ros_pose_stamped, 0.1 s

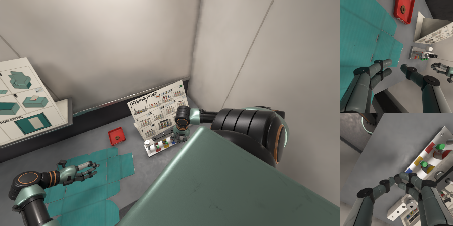R 286 -379 131, 0 -1 -100, 95 31 -1, 6, tips 0 -11 145, 12 14 147, -12 10 146. L 522 35 141, -12 -69 -72, -15 -70 70, 18, tips 0 18 146, 12 -17 146, -12 -17 147. Base. Head -50 50. Camera 103 -61 816, 41 -49 -77, -77 -64 0
right_pose: {position: {x: 0.2861, y: -0.3789, z: 0.1310}, orientation: {x: 0.586, y: 0.810, z: -0.004, w: 0.001}}
right_gripper: {position: 0.0060}
right_thumb: {thumb_x: 0.0000, thumb_y: -0.0108, thumb_z: 0.1452}
right_index: {index_x: 0.0115, index_y: 0.0145, index_z: 0.1467}
right_middle: {middle_x: -0.0115, middle_y: 0.0101, middle_z: 0.1461}
left_pose: {position: {x: 0.5223, y: 0.0349, z: 0.1413}, orientation: {x: 0.922, y: -0.093, z: -0.029, w: 0.375}}
left_gripper: {position: 0.0182}
left_thumb: {thumb_x: 0.0000, thumb_y: 0.0179, thumb_z: 0.1456}
left_index: {index_x: 0.0115, index_y: -0.0172, index_z: 0.1463}
left_middle: {middle_x: -0.0115, middle_y: -0.0174, middle_z: 0.1467}
base: {forward: 0.0000, left: 0.0000, turn_left: 0.000}
head: {pan: -0.874, tilt: 0.872}

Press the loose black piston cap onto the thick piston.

right_pose: {position: {x: 0.2975, y: -0.3741, z: 0.1467}, orientation: {x: 0.645, y: 0.764, z: 0.001, w: 0.001}}
right_gripper: {position: 0.0000}
right_thumb: {thumb_x: 0.0000, thumb_y: 0.0017, thumb_z: 0.1397}
right_index: {index_x: 0.0115, index_y: 0.0038, index_z: 0.1428}
right_middle: {middle_x: -0.0115, middle_y: 0.0018, middle_z: 0.1426}
left_gripper: {position: 0.0185}
left_index: {index_x: 0.0115, index_y: -0.0173, index_z: 0.1463}
left_middle: {middle_x: -0.0115, middle_y: -0.0174, middle_z: 0.1468}
base: {forward: 0.0002, left: 0.0001, turn_left: 0.000}
